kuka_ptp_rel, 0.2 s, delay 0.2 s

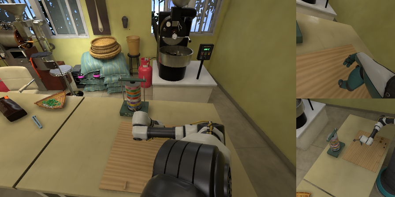R joints -25 53 113 25 -109 141, 217 -527 86, 1 0 -100, -57 -82 0, 50, tips 15 14 124, 24 79 126, 6 79 125, -10 41 66, -21 39 59. Torso joints 453. Base. Head -62 38. Camera 30 -82 748, 37 -69 -62, -88 -47 0

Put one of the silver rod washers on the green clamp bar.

PTP_REL {A1 -0.62, A2 -0.37, A3 -0.03, A4 0.25, A5 0.22, A6 0.90}
